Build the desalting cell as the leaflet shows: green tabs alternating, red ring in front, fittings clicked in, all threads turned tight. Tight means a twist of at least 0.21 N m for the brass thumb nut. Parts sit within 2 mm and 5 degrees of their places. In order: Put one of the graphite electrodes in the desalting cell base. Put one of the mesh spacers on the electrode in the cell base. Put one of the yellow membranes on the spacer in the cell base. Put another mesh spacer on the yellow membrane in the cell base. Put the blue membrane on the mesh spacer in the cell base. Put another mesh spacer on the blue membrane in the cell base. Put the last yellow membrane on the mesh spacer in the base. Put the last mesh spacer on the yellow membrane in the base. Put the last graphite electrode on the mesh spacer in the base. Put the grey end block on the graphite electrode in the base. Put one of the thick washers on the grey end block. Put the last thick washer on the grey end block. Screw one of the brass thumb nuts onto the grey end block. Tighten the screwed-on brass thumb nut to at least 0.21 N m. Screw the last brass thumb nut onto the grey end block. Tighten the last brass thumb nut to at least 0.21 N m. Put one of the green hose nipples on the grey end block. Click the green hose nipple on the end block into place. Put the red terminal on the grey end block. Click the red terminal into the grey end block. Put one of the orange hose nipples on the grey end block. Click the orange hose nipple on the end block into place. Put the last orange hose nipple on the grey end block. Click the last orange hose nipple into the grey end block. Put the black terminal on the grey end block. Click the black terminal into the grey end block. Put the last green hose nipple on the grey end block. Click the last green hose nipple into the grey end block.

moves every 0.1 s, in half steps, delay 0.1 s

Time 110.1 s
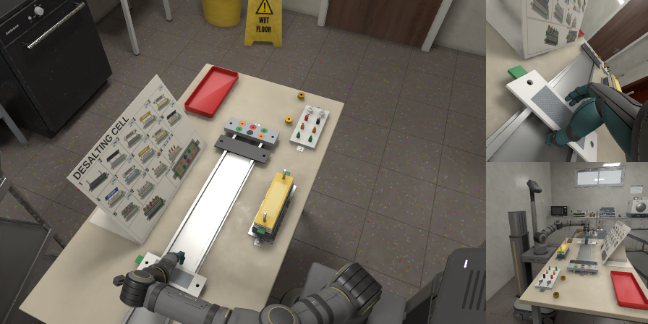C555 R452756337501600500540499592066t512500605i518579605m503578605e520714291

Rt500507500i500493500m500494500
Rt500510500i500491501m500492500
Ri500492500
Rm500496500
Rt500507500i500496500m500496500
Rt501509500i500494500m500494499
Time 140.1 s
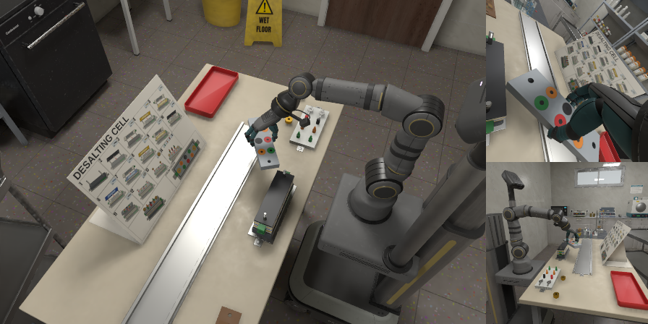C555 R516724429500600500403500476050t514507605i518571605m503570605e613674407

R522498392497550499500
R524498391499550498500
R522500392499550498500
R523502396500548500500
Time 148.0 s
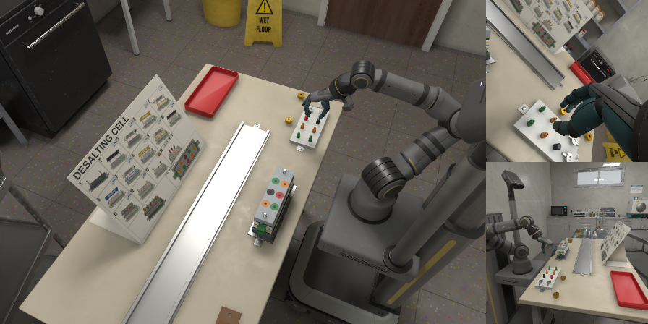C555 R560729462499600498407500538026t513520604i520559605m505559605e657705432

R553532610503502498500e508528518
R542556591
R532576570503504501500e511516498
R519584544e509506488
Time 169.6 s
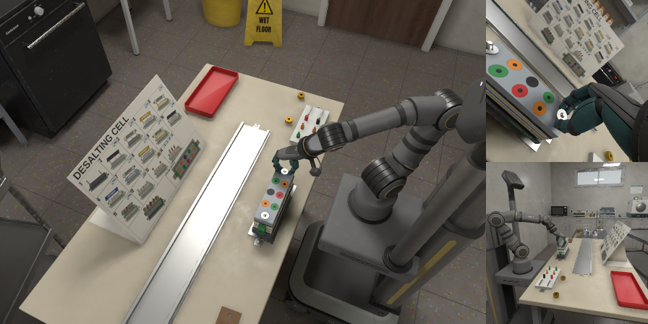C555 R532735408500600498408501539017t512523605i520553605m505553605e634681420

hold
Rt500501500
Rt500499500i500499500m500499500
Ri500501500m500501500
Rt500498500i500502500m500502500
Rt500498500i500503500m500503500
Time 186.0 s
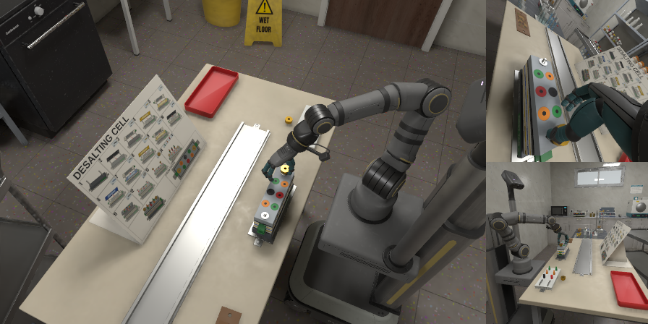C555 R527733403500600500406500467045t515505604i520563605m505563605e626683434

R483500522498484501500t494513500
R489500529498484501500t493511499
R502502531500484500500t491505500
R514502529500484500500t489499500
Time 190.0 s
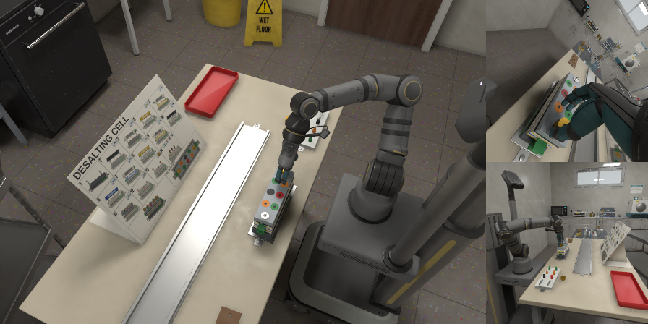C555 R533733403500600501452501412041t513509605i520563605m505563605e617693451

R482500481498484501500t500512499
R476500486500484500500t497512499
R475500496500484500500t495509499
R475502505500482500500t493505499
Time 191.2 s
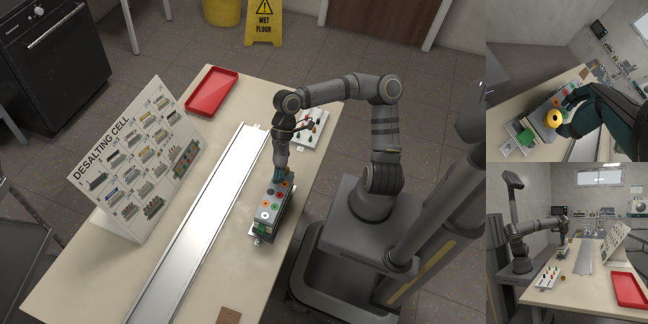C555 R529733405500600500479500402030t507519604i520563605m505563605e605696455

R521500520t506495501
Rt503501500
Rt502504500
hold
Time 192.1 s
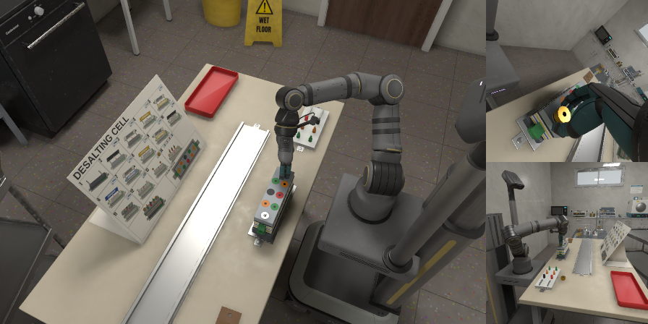C555 R532733408500600500485500401029t513518605i520560605m505560605e607698457

Rt500504500i500495500m500495500
Rt500504500i500495500m500495500
Rt500499500i500495500m500495500
R498500501500506500500t500506499i500498499m500498499
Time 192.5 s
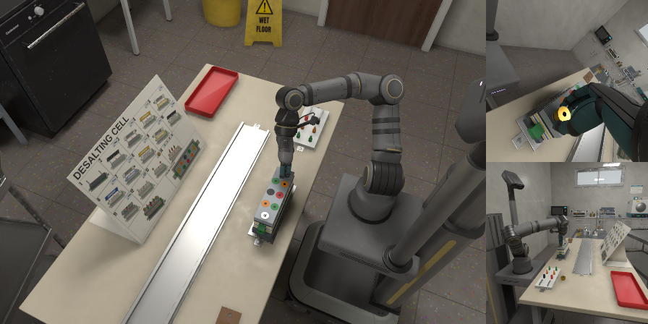C555 R532733408500600500485500401022t513520605i520555606m505555606e607698457

R498500501500538500500t501515496i499494498m500495497
R499500503500574500500t502525492i498491497m500491496
R501500502500602500500t502525491i498490496m500490495e601462448
R498500501498612501500t502524491i498488496m500488495
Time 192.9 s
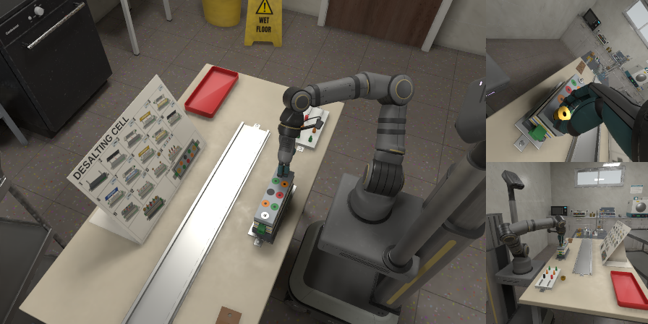C555 R532733408500600500467501406020t513522604i520555605m505555605e613696455

R498500501498616501500
R498498501498616501500
R498498501500614500500e564458384
R498500501500614500500
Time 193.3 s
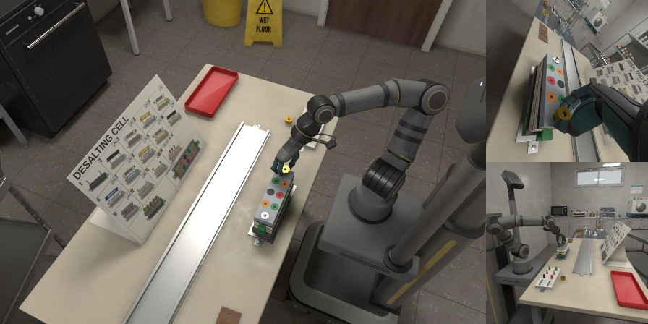C555 R532733408500600500411500455019t513523604i520554605m506555605e630688440

R498500501500614500500
R498500501498616501500
R498498501498616501500e488472400
R498498501498614501500
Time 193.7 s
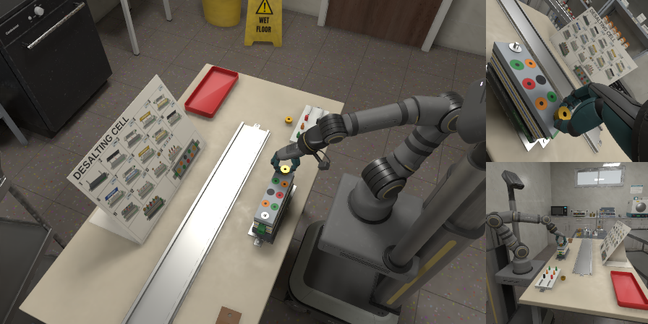C555 R532733408500600500401500513019t512523604i520554605m506555605e636682419

R498498501500608500500
R498498501500598500500
R498498501500592500500t504524491
R499500503500590500500
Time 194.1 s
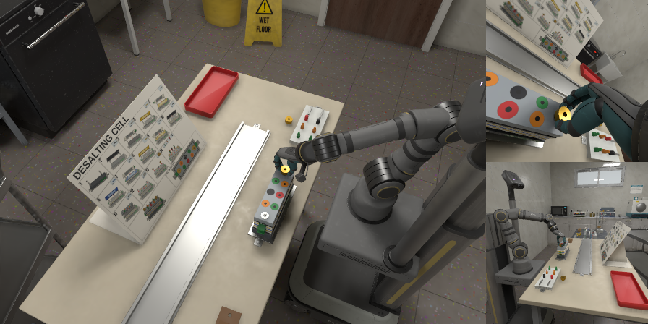C555 R532733408500600500429500571019t511523604i520554605m506555605e629678406

R502500503500590500500t510523492i498490497m498486494
R502498503500586500500
R500498500501560502500t514523492
hold
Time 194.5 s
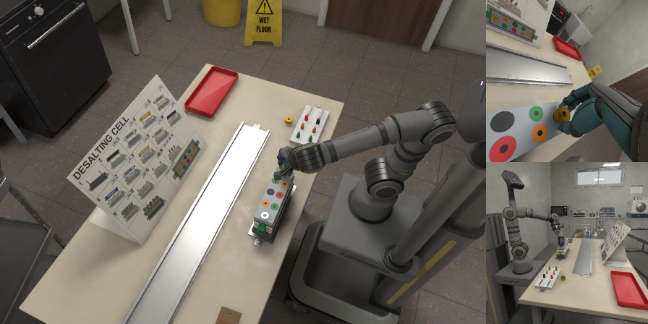C555 R533733409500600500480500598016t506524603i521553605m506554605e617675402

Rt516523492i497489496
hold
R498498501497502499500t518523491m499488495
hold
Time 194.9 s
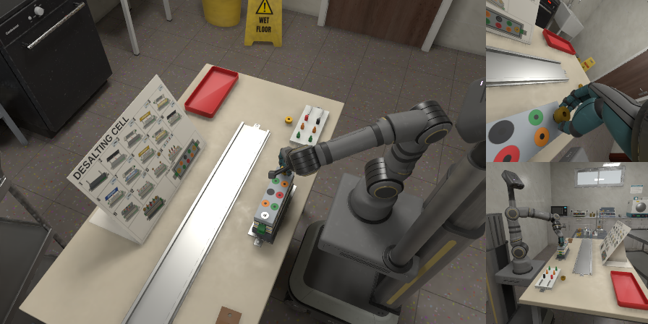C555 R533734409500600501488499599016t505525603i520553605m506554605e614674402

hold
Rt513518494i498491497m499491496
Rt505506499i499497499m500497499
Rt500499500i500501500m500501500
Rt501499500i500501500m500501500
Rt501498500i500502500m500502500
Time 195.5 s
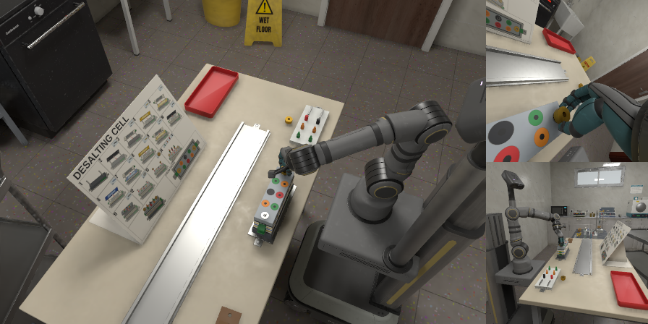C555 R533733409500600500488500599017t504524603i520554605m506555605e614674402

Rt501498500i500502500m500502500
Rt502494501i500506500m500505500
Rt506488501i499511500m500510500
Rt506491501m500508500
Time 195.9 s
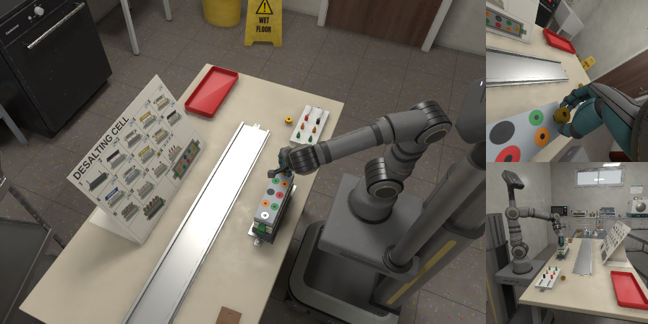C555 R533733409500600500488500599024t505521603i521557605m506558605e613674402

Rt506494500i500506500
Rt503499500
Rt502500500
R500496504
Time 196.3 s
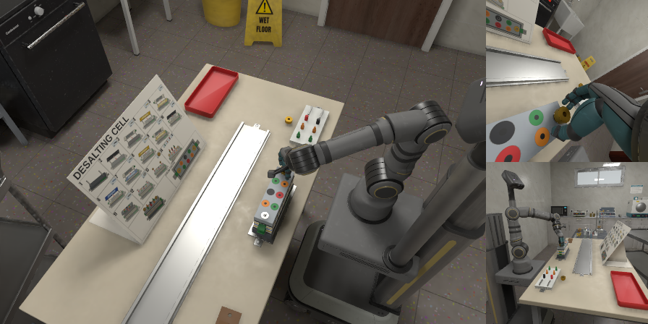C555 R533733409500600500488500599041t511512604i520567605m506566605e613674402

R501478518500498500500
R504462539
R510462576500496500500t501500500
R513476609500494500500
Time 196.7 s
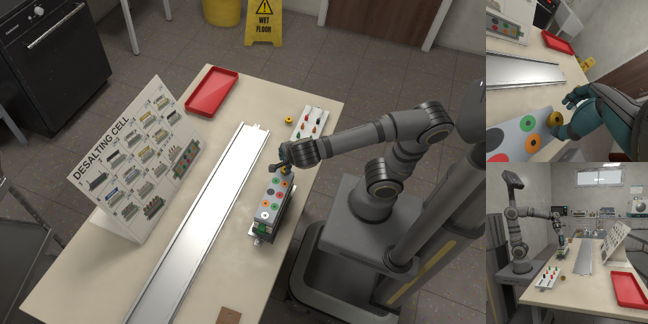C555 R533730411500600500488500599041t512512604i520567605m506566605e615674402

R517492632500494500500
R518498638500492500500
R519500639
R519500639503492501500e508502509
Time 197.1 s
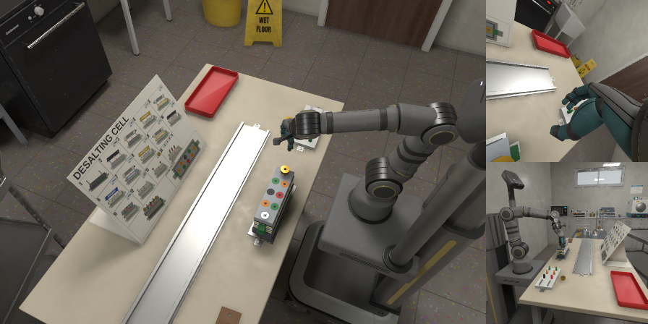C555 R536728434500600499484501599041t513512604i520567605m506566605e620675402

R519500639503492501500
R519500639503492501500
R518508638502494499500
R518518633502494499500
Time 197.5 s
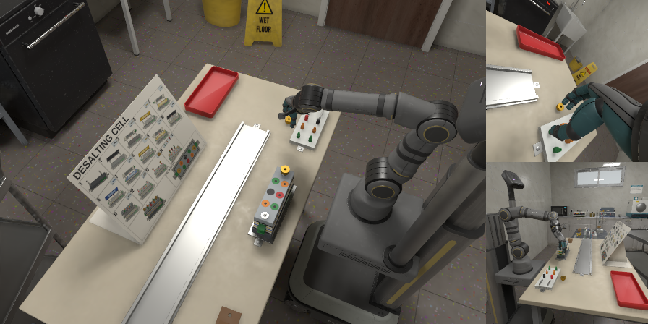C555 R539728455500600499480501598041t513512604i520567605m506566605e620675404

R515540621503492501500
R514564603501492502500
R511588577501492502500
R505600553501492502500
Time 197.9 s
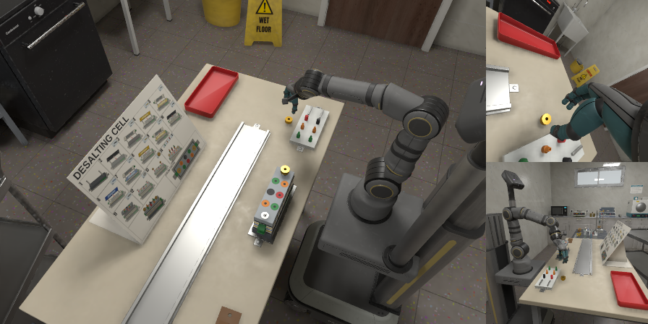C555 R542735478500600500475500597041t513512604i520567605m506566605e614674407

R503598528
R500582512502496499500
R499554503
R497526499500498500500
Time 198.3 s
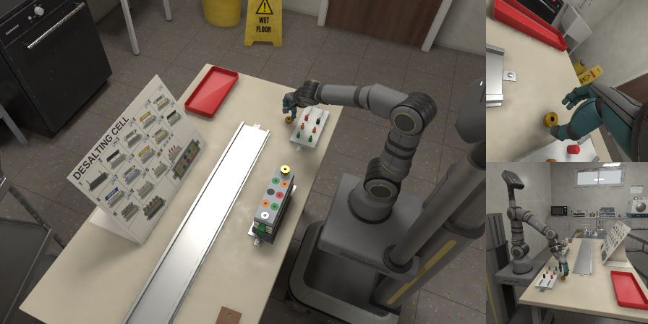C555 R543751483500600500472500596041t513512604i520567605m506566605e607674410

hold
hold
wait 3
R500512500t500505500i500495500m500495500
R499524498
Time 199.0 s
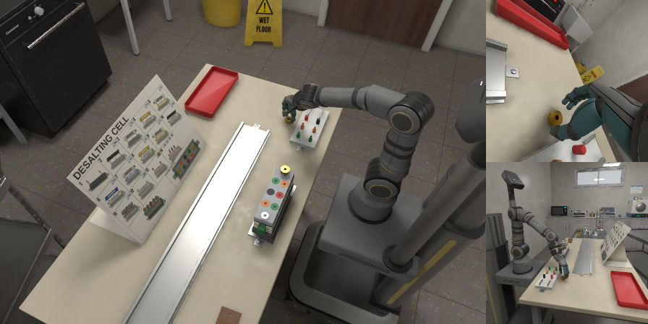C555 R542753483500600500471500596041t513512604i520567605m506566605e606674410

R497530499t500505500i500495500m500495500
R498524501t500504500i500495500m500495500
R498516501t500504500i500495500m500495500
Ri500495500m500495500
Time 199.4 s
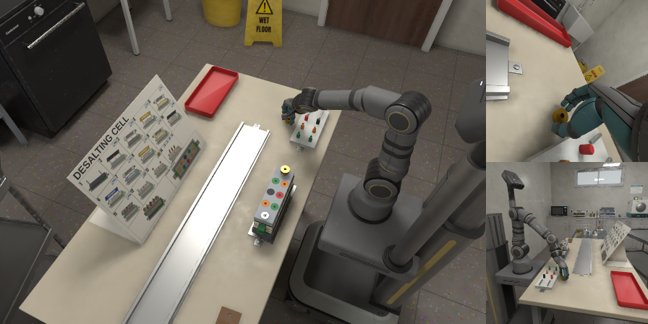C555 R542756482500600500471500596032t513517604i520562605m506561605e604674411

R500502500t500504500i500495500m500495500
Rt500504500i500495500m500495500
Rt500499500i500495500m499500500
Ri500494500m500501500
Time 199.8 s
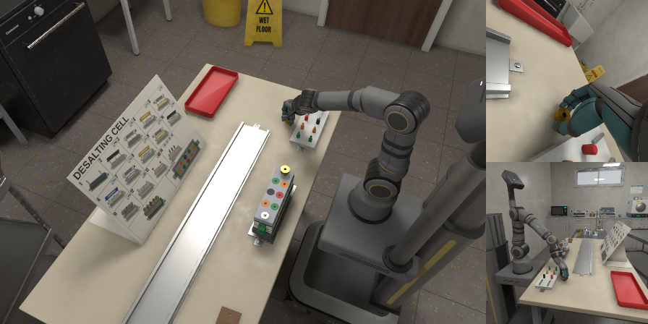C555 R542758482500600500471500596022t513520604i520555605m506556606e603674411

R499496503t500504499i499499499m500498499
R499486503t501510499i499498499m500495499
R500458500500494500500t501509499i499500499
R500428500500488500500t500506499i500498499m500497499
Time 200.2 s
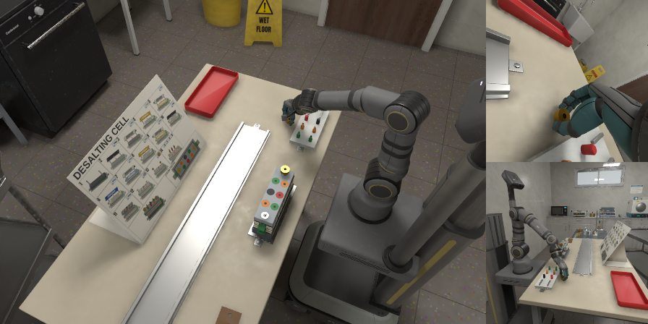C555 R542757483500600500471500596021t513520604i520553605m506555605e603674411

R498404497500474500500t500507498m500496498
R498396492500462500500i499496499m500495498
R494402482500454500500t500509498
R493412472500452500500t500510498i499496499m499494498
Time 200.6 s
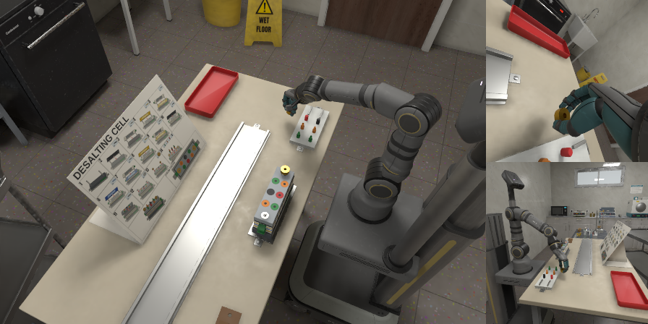C555 R542745482500600500462500593020t513521604i520553605m506555605e611674408

R489428458500452500500t500511498
R485440444500450500500e553510504
R483458427498450501500m500494498
R479472413497450499500
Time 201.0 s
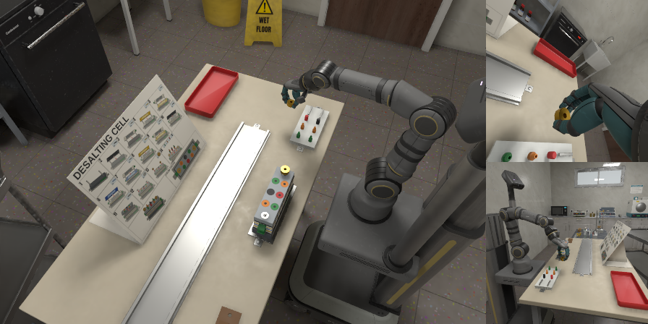C555 R541731477500600501438499578019t513522604i520553605m505555605e620675407

R476486400497452499500
R474494392499452498500
R472498389500452500500
R473500386500452500500
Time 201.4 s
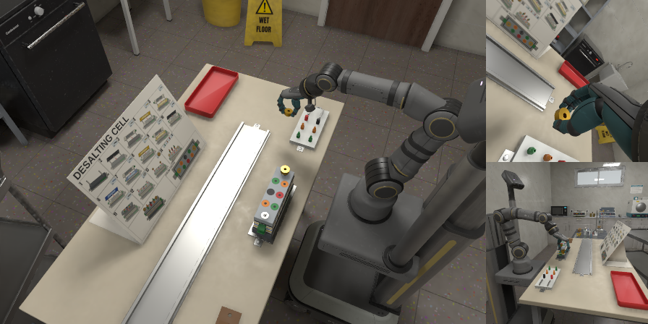C555 R537726459500600500415500553019t513522605i520553605m505555605e628677408

R472500384497452499500
R473500386497452499500
R472500384497450499500
R473500386500450500500
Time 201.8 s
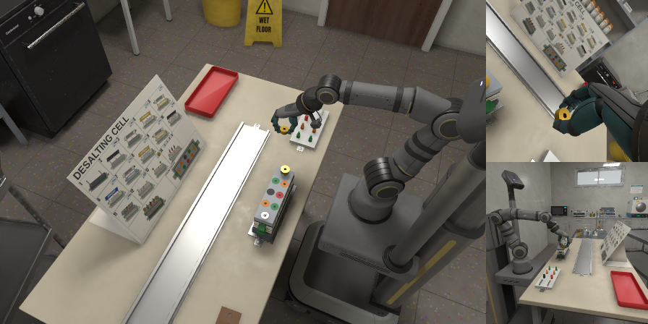C555 R532726439500600500404500527019t513522605i520553605m505555605e633679410

R472500384500450500500e489500529
R471502387498452501500
R471502387497452499500
R471500387497452499500
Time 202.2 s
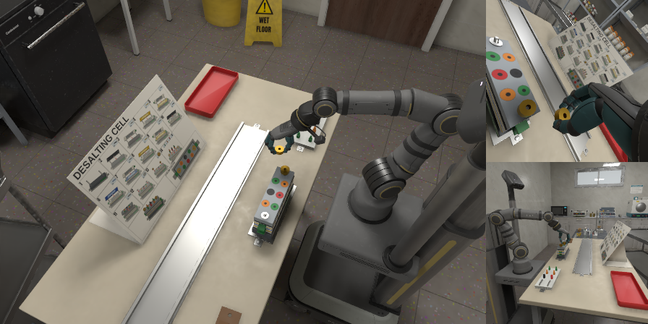C555 R528726421500600501400500501019t513522605i520553605m505555605e632679415

R473500386499452498500
R472500384498452501500
R472500384498452501500
R471500387498452501500t499510497
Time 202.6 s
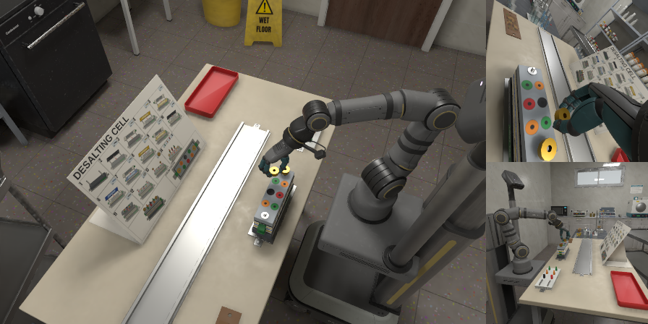C555 R523726399501600500405501469019t513522605i520553605m505555605e625677417

R471500387498452501500
R472504393498452501500
R478514415498462501500
R485522444498474501500
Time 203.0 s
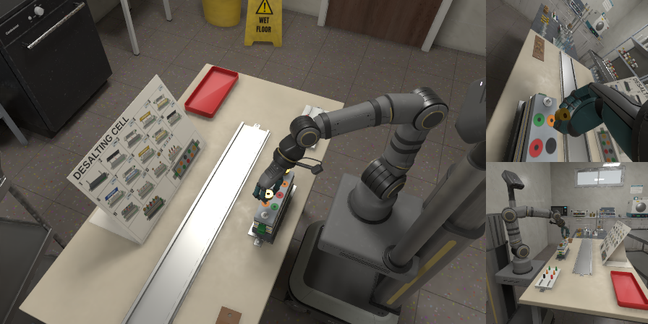C555 R518726379500600500418500443019t512522604i520553605m505555605e614675414

R491520473
R497512490500494500500
hold
hold
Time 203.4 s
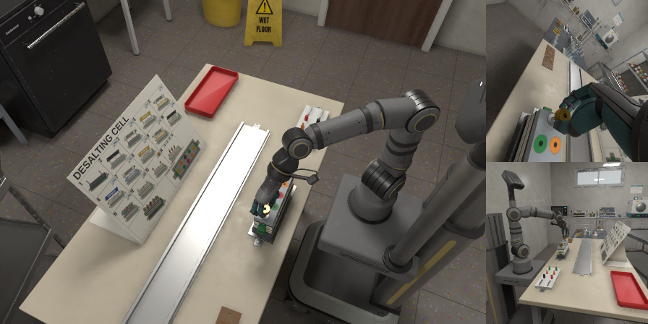C555 R516729372500600500425500434019t512522604i520553605m505555605e609674412

hold
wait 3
R500502500502500503500t500512497i499495499m500492497
R502504499503500505500t501515496i499494498m500491496
R502506499503500505500
